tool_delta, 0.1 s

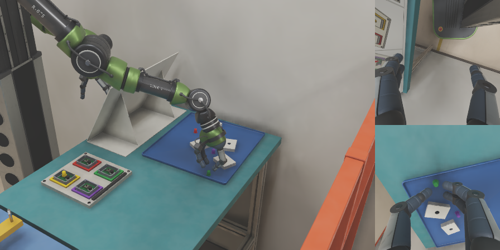R 80 791 1093, -5 100 8, -80 -8 59, 20, tips 0 -19 145, 12 18 146, -12 18 146. L -376 750 1517, 11 99 -4, -93 12 35, 126, tips 0 75 145, 12 -74 147, -12 -74 147. Base. Camera 1695, 0 50 86, 100 -1 0

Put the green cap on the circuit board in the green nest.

R499499501501499500501t500500500i500500500m500499500 L500500500500500500500 B500500500
